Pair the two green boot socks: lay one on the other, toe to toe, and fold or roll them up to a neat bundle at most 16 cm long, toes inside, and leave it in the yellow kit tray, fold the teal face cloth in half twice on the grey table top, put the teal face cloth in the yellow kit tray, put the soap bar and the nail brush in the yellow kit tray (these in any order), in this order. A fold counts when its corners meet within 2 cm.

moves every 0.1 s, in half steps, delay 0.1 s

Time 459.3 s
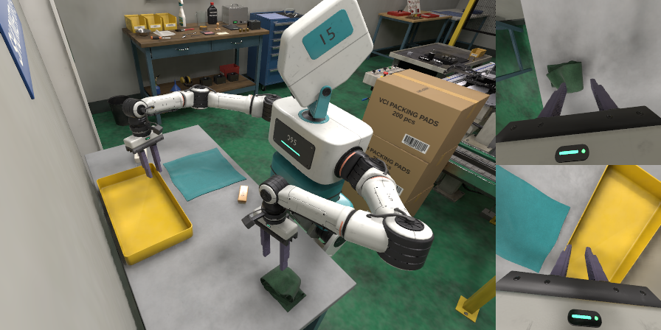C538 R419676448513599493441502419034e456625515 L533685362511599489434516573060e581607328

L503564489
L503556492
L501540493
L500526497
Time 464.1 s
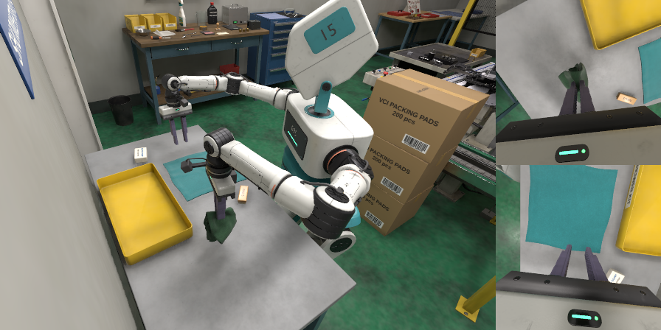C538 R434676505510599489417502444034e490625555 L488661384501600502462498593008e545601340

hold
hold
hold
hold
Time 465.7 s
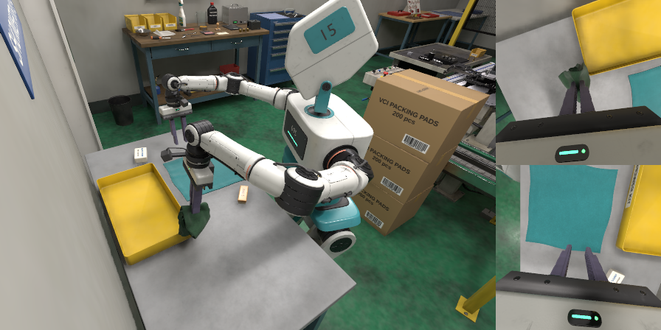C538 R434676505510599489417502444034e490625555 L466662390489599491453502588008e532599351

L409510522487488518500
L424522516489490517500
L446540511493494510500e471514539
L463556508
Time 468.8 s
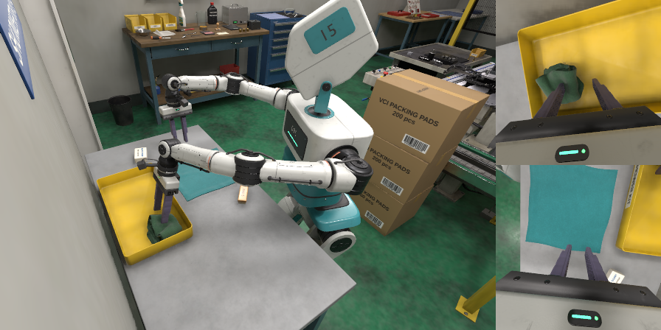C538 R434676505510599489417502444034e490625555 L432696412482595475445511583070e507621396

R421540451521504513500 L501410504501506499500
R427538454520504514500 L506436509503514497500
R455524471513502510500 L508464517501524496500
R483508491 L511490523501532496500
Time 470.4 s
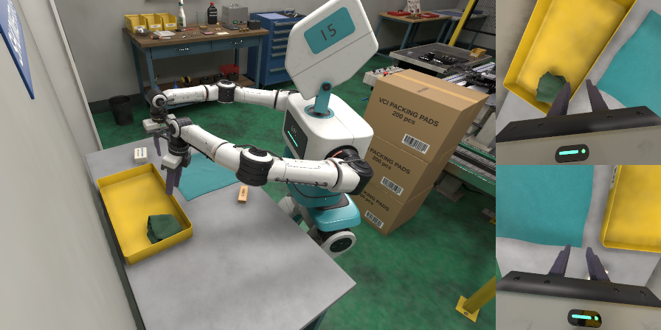C538 R417685495500600504415502447039e483626533 L438679430481598498528508596039e510611385

L515504524503536494500
L515502524503534494500
L514502526503534494500
L515502527501536496500
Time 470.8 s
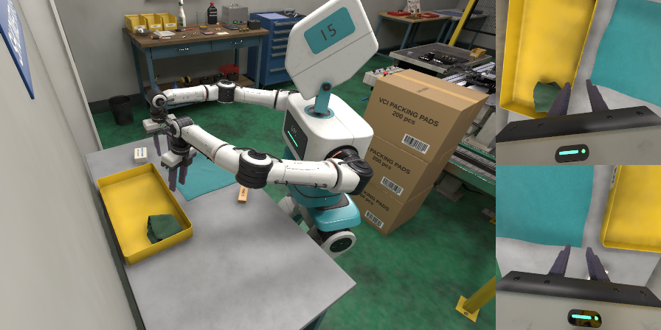C538 R417685495500600504415502447039e483626533 L441679436486599504553504584039e510613385

L515502527501536496500
L517506526503536494500
L515520524503536494500
L514532523501534496500
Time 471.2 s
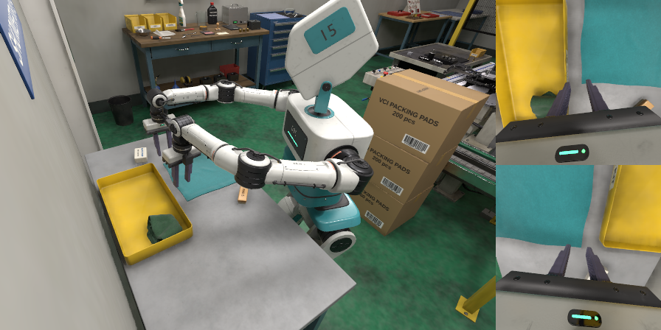C538 R417685495500600504415502447039e483626533 L444680442491599509575501567039e509615387

L510524516500520497500
hold
hold
hold
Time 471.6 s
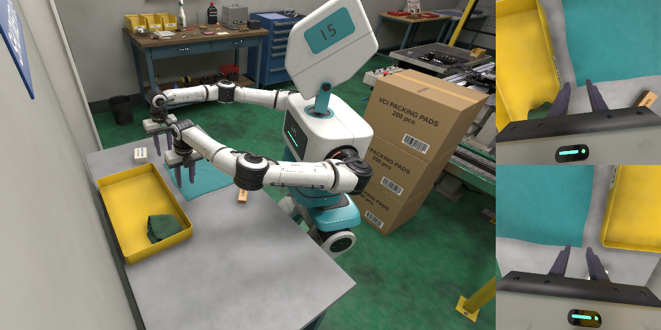C538 R417685495500600504415502447039e483626533 L445685446495599510584499554039e508618389

R500534497499500499500 L501534501
R500566497497500497500 L503566503
R500578497496500496500 L506576503501502499500
R500568497494500497500 L506568503
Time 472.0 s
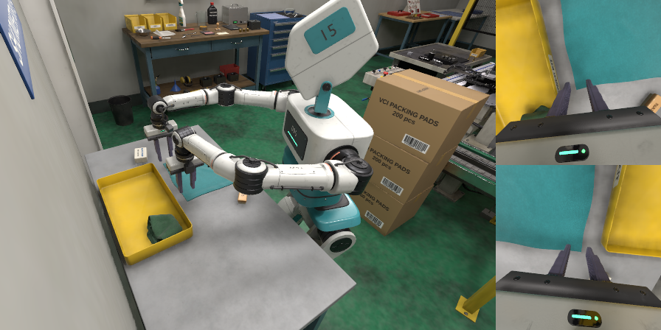C538 R417694494502600503415503447039e483629533 L446694446495599510584498554039e508622388

R501548499 L503550500e499520501
R501528501 L501530501
R504512504 L504512501
R508506506500502500487 L507506504500500500487
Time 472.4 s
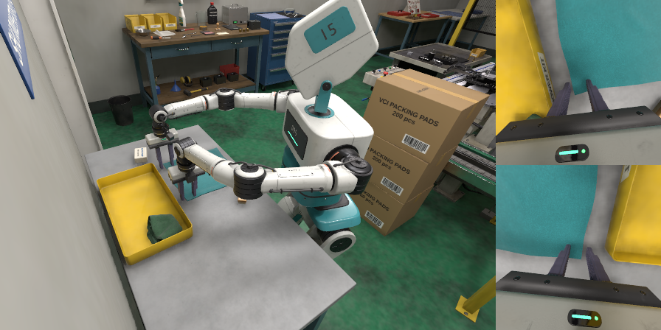C538 R417703494502600501415502447039e483634532 L447703447496599511585498553039e508626389

R510506507 L508506506
R511506509500500500474 L513504507500500500474
R511506509 L513504507
R511506509500500500493 L511504506499500499461
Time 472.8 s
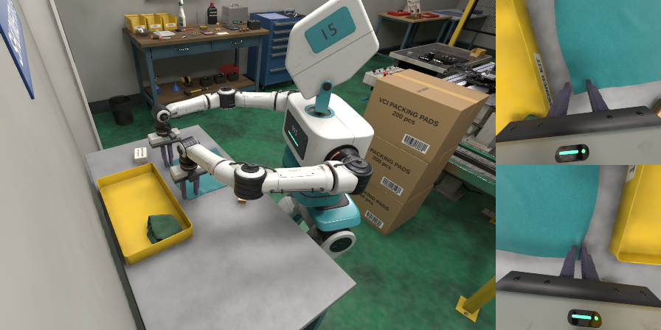C538 R419703495502600501415502447013e484634536 L449703448495599511585498553039e508626388

R510506507501500499493 L510504504
hold
R503504503 L503504500
R504500504499500499500 L504500501499500501500
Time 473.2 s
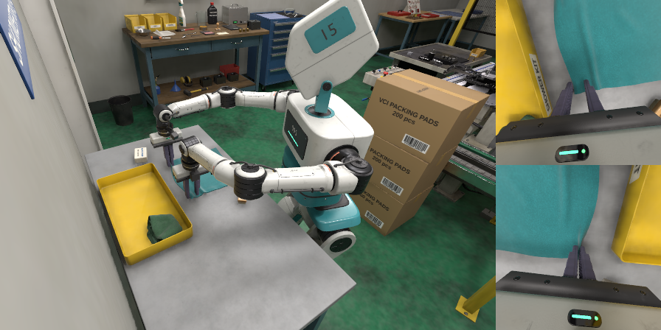C538 R420703496502600501415502447005e484635538 L450703449496599511585498553018e508626388

R518480513499500501500 L517480509499500504500
R535456521497500506500 L534456517497500506500
R548436529496502507500 L548438526497502508500
R554430534494502508500 L556432529497502511500
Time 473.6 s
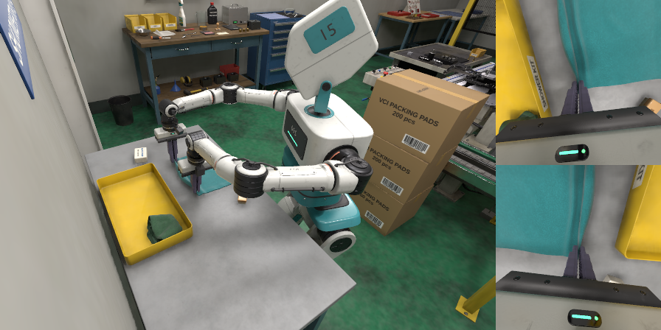C538 R426696499499600499415499448005e487633546 L455696452492599510585501553004e508622386

R556432534494500508500 L556432529497502511500
R558436536493500507500 L558438530497502508500
R561454539493502507500 L562456532496502510500
R565474540494502508500 L568478534494502511500
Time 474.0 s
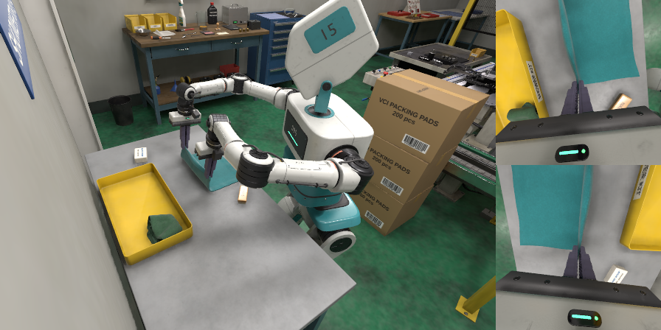C538 R438682507492600494415490448005e496628564 L468682459484598508585510552004e510611384

R569502541496502510500 L569502536494502511500
R568524543493502510500 L569522536494502511500e500480537
R563538541493502510500 L565538534496502510500
R556540537494502508500 L558544530497502508500
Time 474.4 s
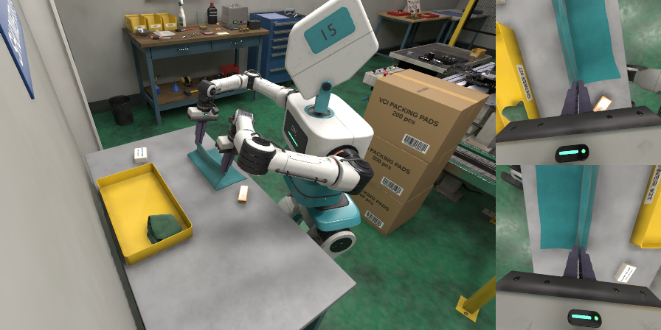C538 R453684515484598490415481450005e511629580 L483683467475597505584519550004e511605389

R534526523 L535530516497500506500
hold
hold
R497502503
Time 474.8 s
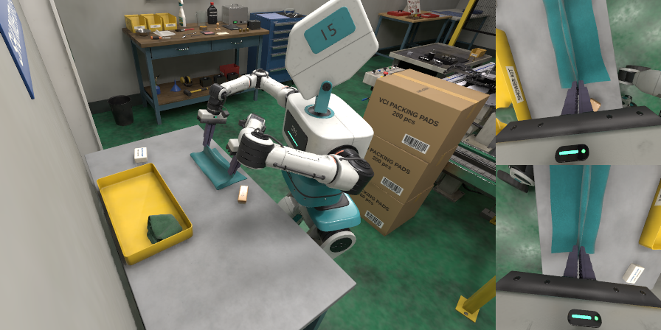C538 R460688519481597488416477451005e522630587 L489688470471596504584523549004e510605396

hold
R499500504 L506500503
R501496507500500503500 L523498517499500501500
R506496511499500504500 L538496530499502504500
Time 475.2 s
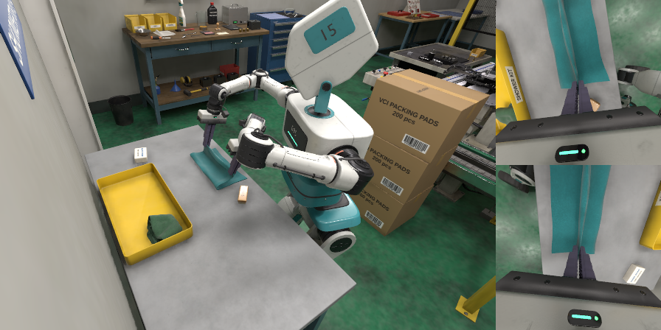C538 R460688519481597488416478451005e522630587 L490688471471596504584523550004e510605396

R511504514497502506500 L545502534497502506500
R515516516497502506500 L541516530497500506500
R521534519497502506500 L535534524497500506500
R523546517 L528546517499502504500
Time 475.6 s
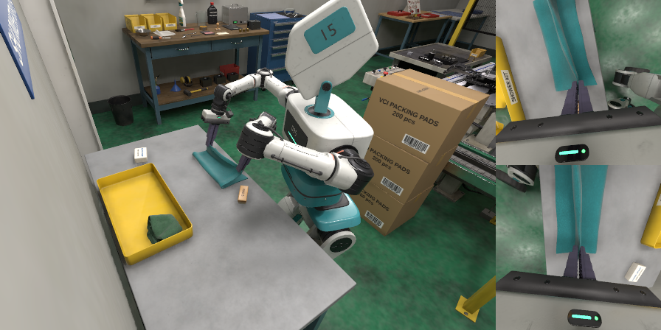C538 R463691522478596485416473452005e528629590 L499690478467594503583527549004e511604405

R517546514500500503500 L521548510499502501500
R510534510500500503540 L514536506499500499540e496526518
R501514507500500503540 L507516501499500499540e496518504
R499498504501502501540 L503498500500500500540e499506499
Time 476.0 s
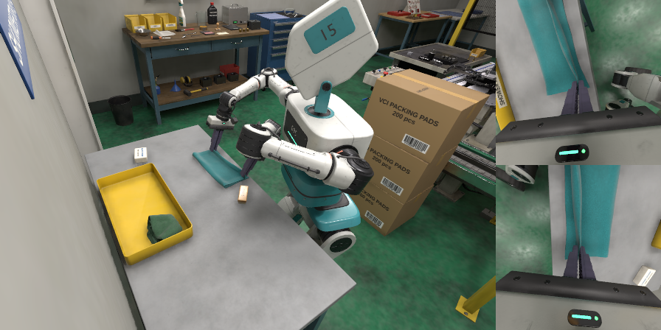C538 R467699524476596484417471452005e534629592 L503698480466594503583529548004e510609412

R501490507503502500540 L504488501500500500540
R506486506500500500540 L508484506500500500533
R510480507500500500525 L511480509
R511478506500500500500 L511478509e499504501
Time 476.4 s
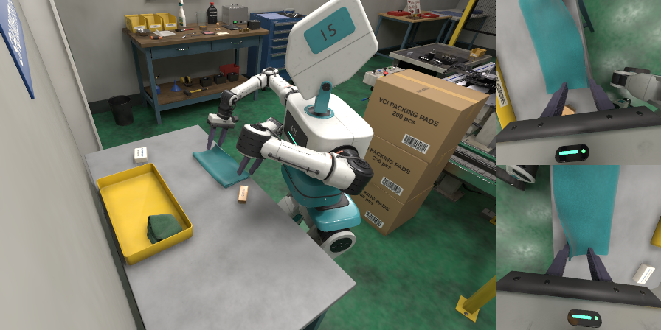C538 R468696525476596485417471453045e536629593 L505695481465594503583529548054e510609412

R507486504 Le497510500
L500498500
L500500500
hold
hold
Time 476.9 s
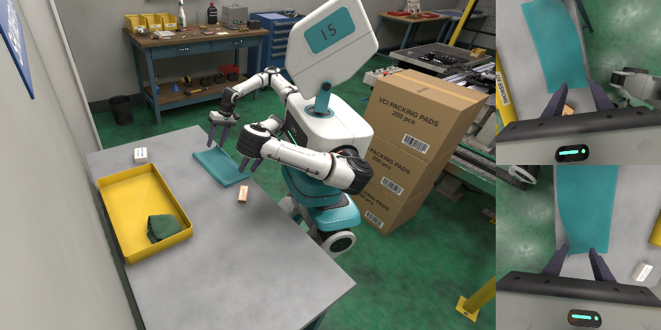C538 R469694526476596485417471453055e538628593 L506693481466594503583529548054e510609413

hold
R499470499499504499489 L500470483499500499500
R497444500499512496500 L503442460501500496500
R493458499499522493500 L508454428504498493500
R490488499499530490500 L511480402501498490500
